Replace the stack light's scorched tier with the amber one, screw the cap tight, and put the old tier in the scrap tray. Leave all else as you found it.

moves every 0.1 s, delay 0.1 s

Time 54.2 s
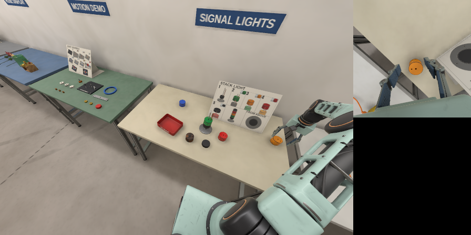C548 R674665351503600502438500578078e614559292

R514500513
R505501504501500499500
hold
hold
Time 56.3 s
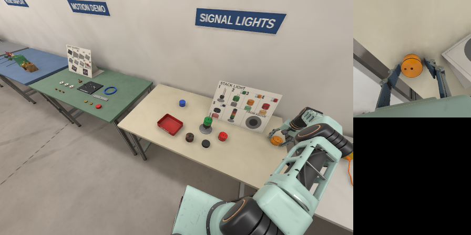C548 R681682357505600505437500578078e616582299

R500500500500500500460
R500500500500500500460
R500500500500500500460
R500500500500500500460
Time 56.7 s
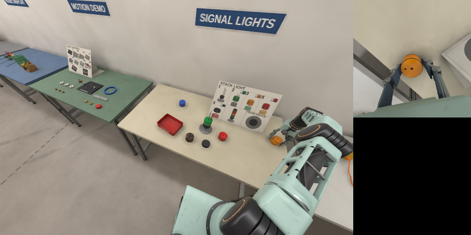C548 R681682357505600505437500578060e616582299

R500500500500500500460
R500500500500500500490
R500498500500500500490
R499489500500500500490
R498478501
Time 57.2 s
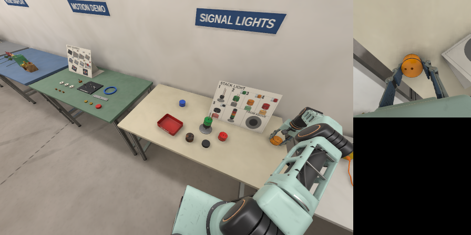C548 R681682357505600505437500578056e616582299

R490463502500499500500
R479454505500497500500
R467451508500495500500
R457456510500493501500
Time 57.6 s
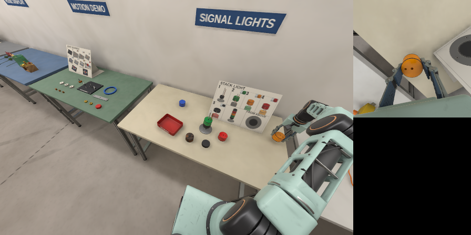C548 R676668359506600505435500576056e614567297

R450462511499491501500e480453495
R446466512499490501500e479459496
R445469513499490501500e477465498
R443472514499490501500
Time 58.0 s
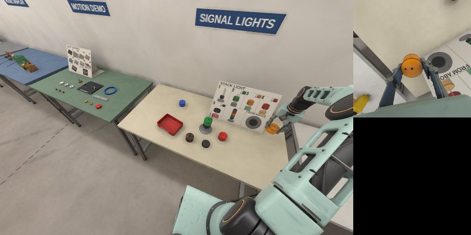C548 R656651364506600506427500568056e605545295

R443475514499491501500
R442477515500491501500
R442479514500490501500
R441480514500490501500
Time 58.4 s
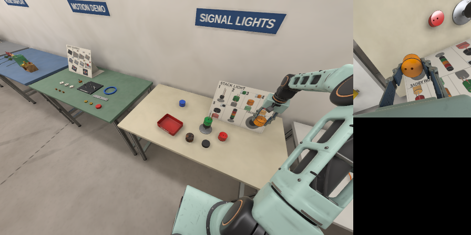C548 R634641369505600506419500558056e593532295

R440481515499490501500
R441483514499491500500
R441485515500491500500e479490503
R439486515500490501500
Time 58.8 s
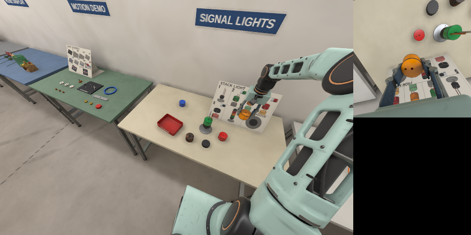C548 R606632376504600507410501544056e582524296

R439487514500490501500
R439489514500491500500
R441493514500493500500
R446497514500495501500
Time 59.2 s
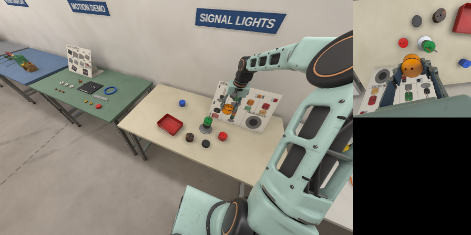C548 R579626383503600507405500531056e572521298

R460502510500497501500
R475506506
R488505503
hold
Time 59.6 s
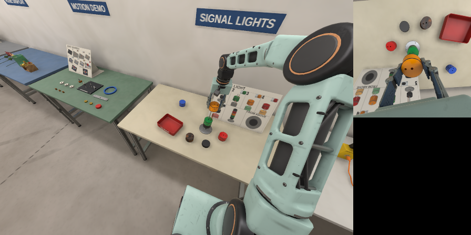C548 R562626388502600507403500526056e566522303

hold
hold
hold
hold
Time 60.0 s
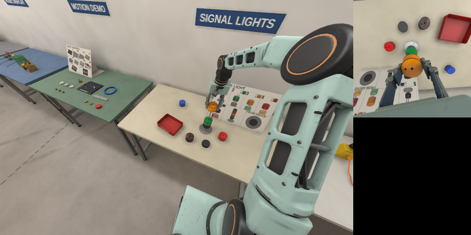C548 R560627388502600507403500526056e565522303

hold
R501507500
R501514501500499500500
R501516501
R500513500
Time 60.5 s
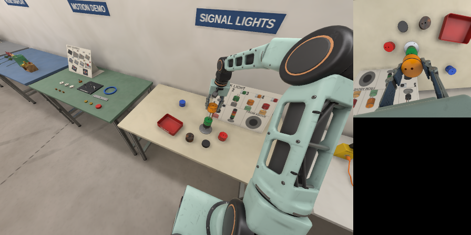C548 R560630388502600507403500525056e566523304

hold
R500501500
hold
hold
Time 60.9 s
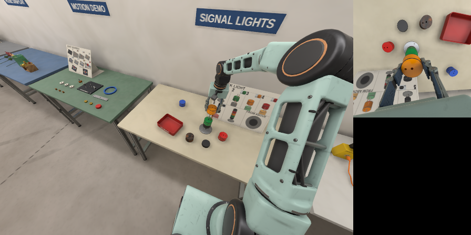C548 R560633388502600507403500525056e566524305

R500510500e504505504
R500520500
R500528500
R500530500
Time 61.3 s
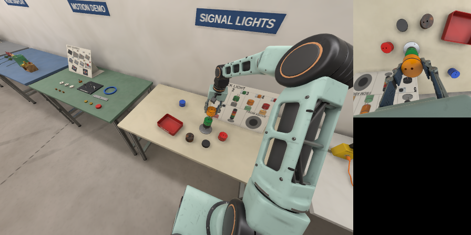C548 R560639388502600507403500525056e567526307

R500531499
R500529500
R499522500
R500514499
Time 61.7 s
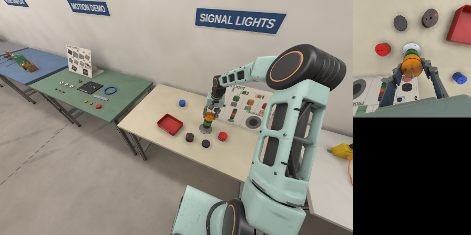C548 R560652388502600507403500525056e568532312

R500506499
hold
hold
R500502500499500500521
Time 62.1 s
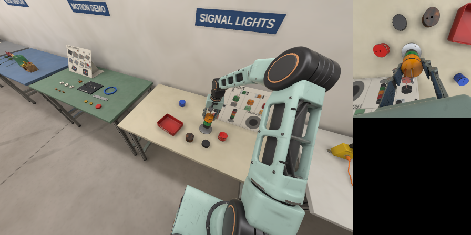C548 R560654389502600508403500525056e568533313

hold
hold
hold
hold
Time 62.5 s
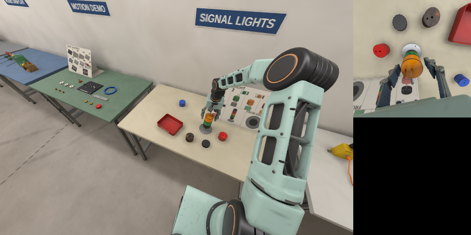C548 R560654388502600507403500525077e568534313

hold
R500494500
R500485500
R500474500
R500464500
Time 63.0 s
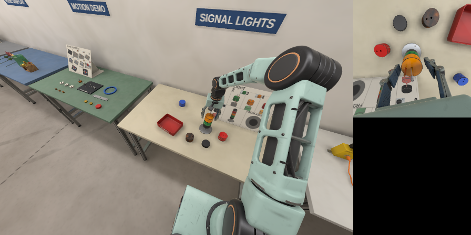C548 R560653388502600507403500525077e567532312

R500459500
R501459500
R507465495e503486484
R517471488499499500500e508486481
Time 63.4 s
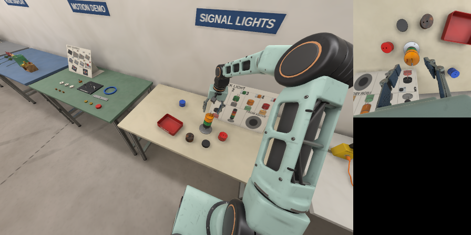C548 R561635388502600507403500525077e566525306

R529484478499498500500e512487479
R539499470498496500500
R542517467497496501500
R537534471497496501500
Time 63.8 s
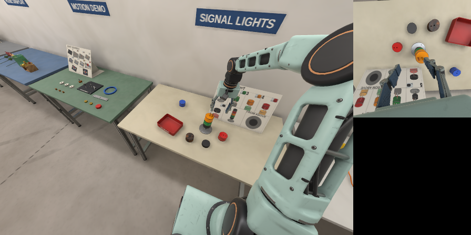C548 R572628379502600506402501522077e571519297

R530548477497496500500
R521556483498495500500
R513556489498496500500
R507551494498497500500
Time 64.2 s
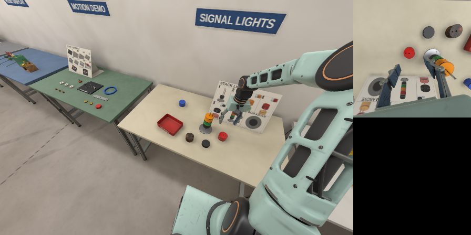C548 R585646369500600502401500515077e580524297

R503539497
R501526498
R501512499
R500504500500499500500
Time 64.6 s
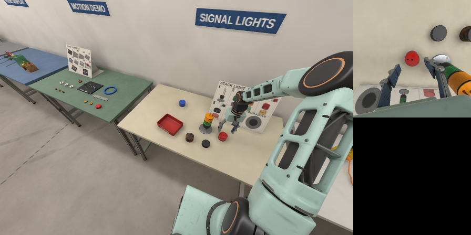C548 R587664367500600500401500513077e583533304

hold
hold
hold
hold
R500510501e504506503
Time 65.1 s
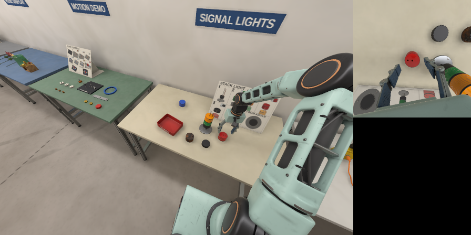C548 R587665367500600500401500512077e584534305

R500521501e505513508
R500532501e504519513
R500535501e502521515
R500529500e502517512
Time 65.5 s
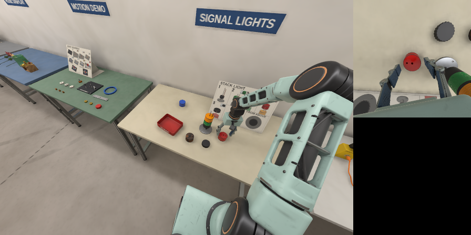C548 R587675367500600500401500512077e585539308

R500519500e501511507
R500508500e500505503
R500503500e500501501
Re499499500
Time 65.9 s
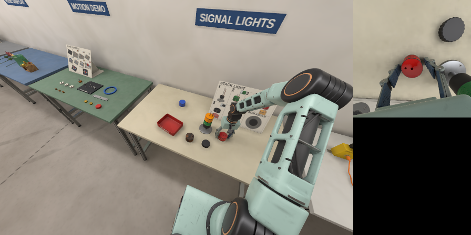C548 R587682367500600500401500512077e586545312

hold
hold
hold
R500500500500500500460
R500500500500500500460
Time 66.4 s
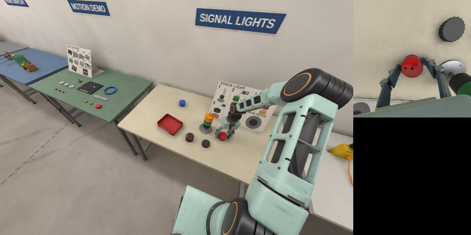C548 R587682367500600500401500512077e586544312

R500500500500500500460
R500500500500500500460
R500500500500500500460
R500500500500500500490
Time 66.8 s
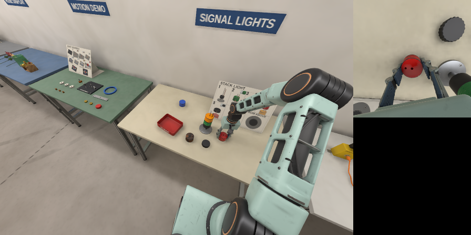C548 R587682367500600500401500512057e586544312

R500494500500500500490
R500484500500500500490
R499469500
R498453501500501500500
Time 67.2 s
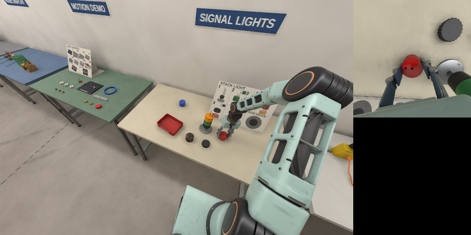C548 R587679367500600500401500512057e585542311

R496442503
R494439505e492471477
R490439508e490474480
R486439512499501500500e486478484
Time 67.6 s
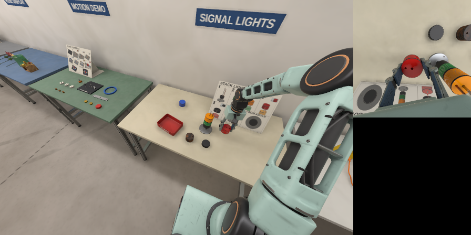C548 R586656369500600501401500513057e582529302

R478442517
R471449522
R464460527
R459475531500501500500
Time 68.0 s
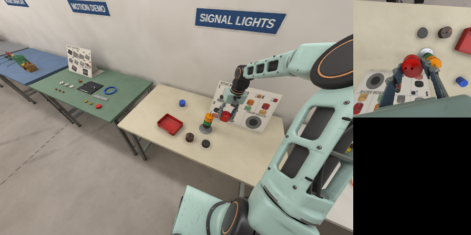C548 R577631375500600500401500513057e574521298

R461491529
R472504521
R485508512
R495505505
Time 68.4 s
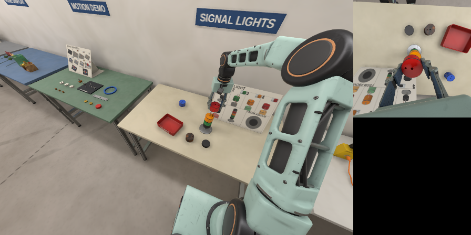C548 R562626387501600500401501514057e568525305

hold
hold
hold
hold
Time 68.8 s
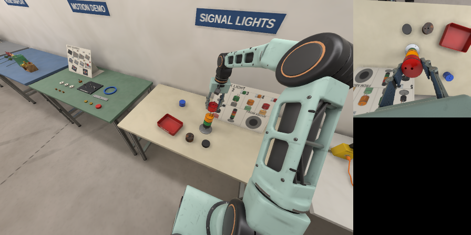C548 R560627388500600500401500514057e567526306

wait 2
R500506500500499500500
R500513500
R500515499501499500500
R500511499
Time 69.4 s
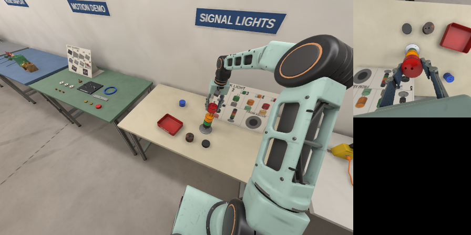C548 R560630388500600500401500513057e567527307

R500506500
hold
hold
hold
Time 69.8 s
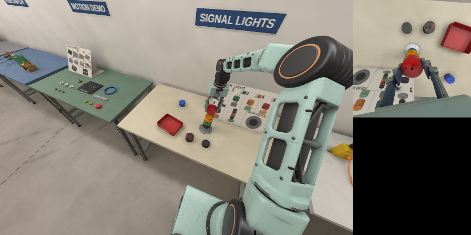C548 R560633388500600501401500513057e568527308

R500507500
R500515500
R500521500
R500521500
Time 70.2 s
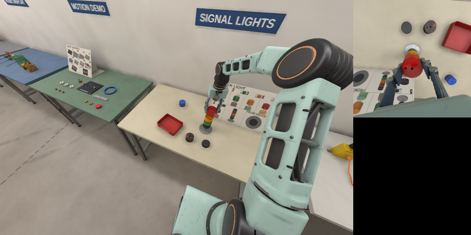C548 R560637388500600501401500513057e568529309

R500517499e505507505
R500511499
R500505499
hold
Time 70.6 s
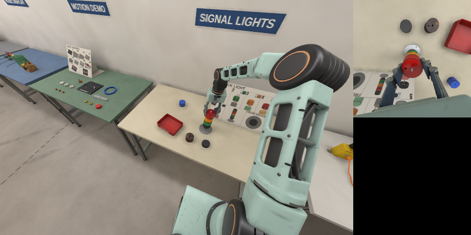C548 R560644388500600502401500513057e569532311

hold
R500502500499500500521
hold
hold
hold
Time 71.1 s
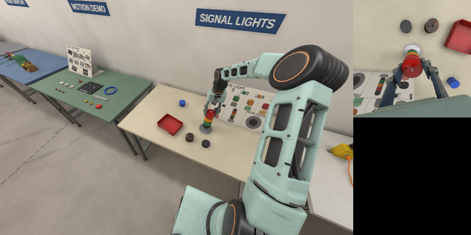C548 R560644388500600501401500513057e569532311

hold
hold
hold
hold
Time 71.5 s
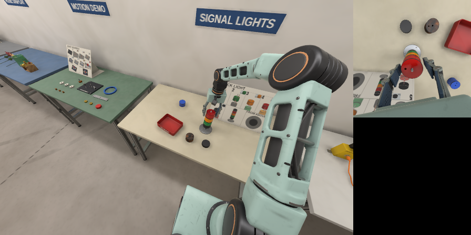C548 R560644388500600501401500513077e569532311

R500494500
R500485500
R500475500
R500468499
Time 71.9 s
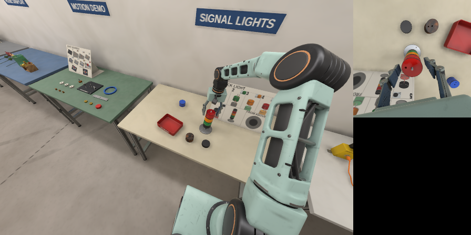C548 R560641388500600501401500513078e569531310

R499471493500496500500
R497482481500491500500
R495497469500481500500
R494511458500467500500
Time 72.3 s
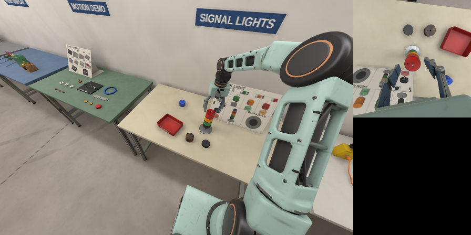C548 R560630384500600501400500507078e568524304

R493525454499458500500
R493537455499453500500e516498489
R493546461499451500500e520508499
R495552468499451500500
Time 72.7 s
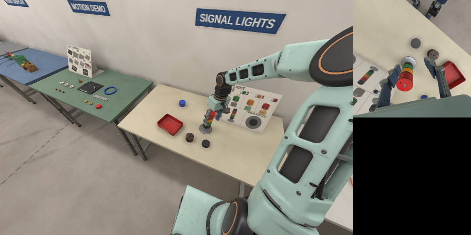C548 R557637368501600501409501459078e572519296

R496552477499455500500
R497547486499464500500
R498538492500476500500
R499526497500488500500
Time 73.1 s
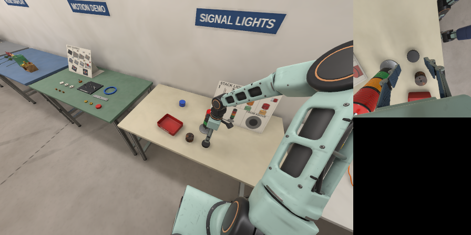C548 R555662355500600500462500408078e580528302

R500513499
R501505500
hold
hold
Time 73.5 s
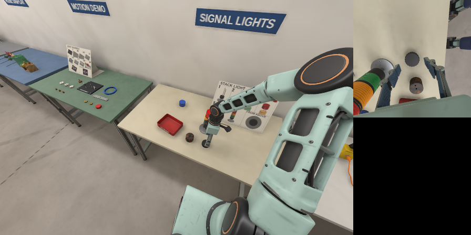C548 R554669354500600500472500404078e580532305

R500500500500500500500
hold
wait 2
R500508500
R500517500
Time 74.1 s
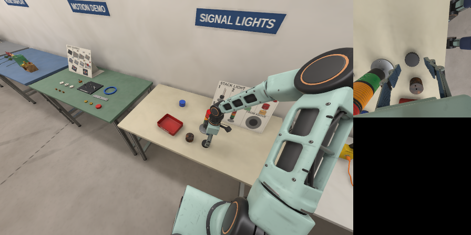C548 R555670355500600500472501404078e580532305

R500525500
R499528499
R500523499
R500515500
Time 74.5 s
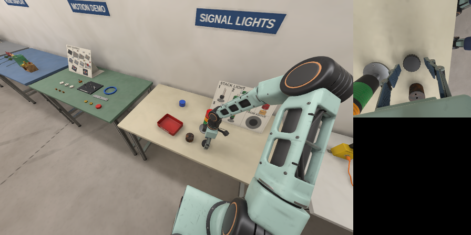C548 R554681354500600500472500404078e580538311

R500507500
R500502500
hold
hold
hold
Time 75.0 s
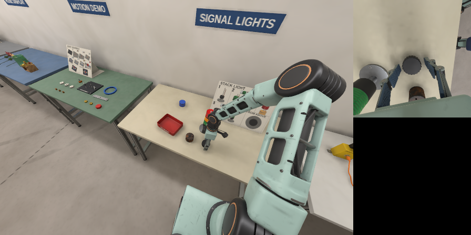C548 R555683354500600500472500404078e579540313

R500500500500500500460
R500500500500500500460
R500500500500500500460
R500500500500500500460
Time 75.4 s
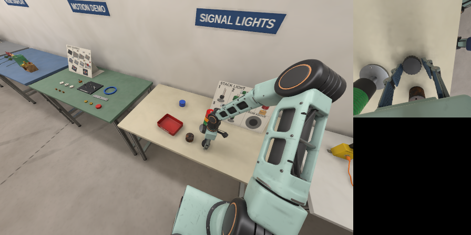C548 R555683354500600500472500404058e579540313

R500500500500500500490
R500500500500500500490
R500495500500500500490
R500486500
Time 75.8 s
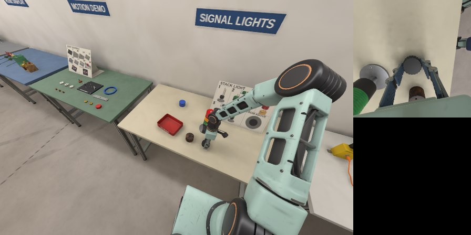C548 R555683354500600500472500404055e579540313

R500473501500494500500
R500460502500483500500e514482477
R501451503500471500500
R502448505499459500500
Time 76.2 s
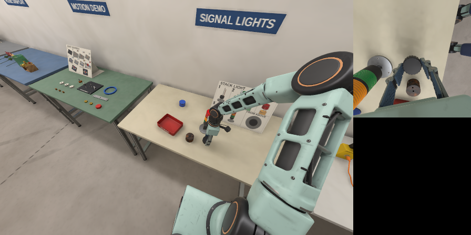C548 R554669355501600501489501401055e581534307

R501448509499452500500
R502448513499449500500
R503447518499448500500
R504450523499449500500e517508492
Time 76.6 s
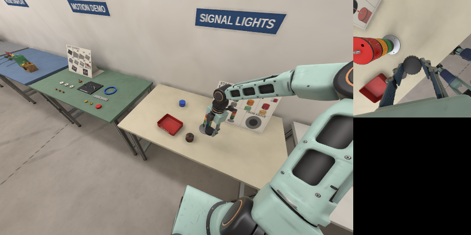C548 R555646359501600501557500418055e588528295

R505456531499449500500
R506462539500448500500
R506473543500453500500
R506485545500459500500
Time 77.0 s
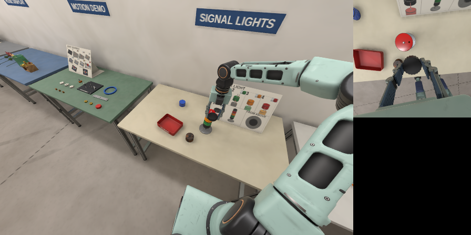C548 R558628373500600501598500480055e594533296

R506499539500471500500
R504508529501484500500
R502509517501493499500
hold
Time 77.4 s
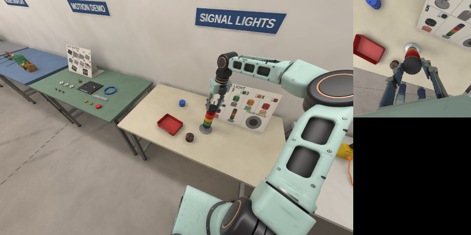C548 R560627387500600500599500516055e592543306

hold
hold
hold
R500501500
hold
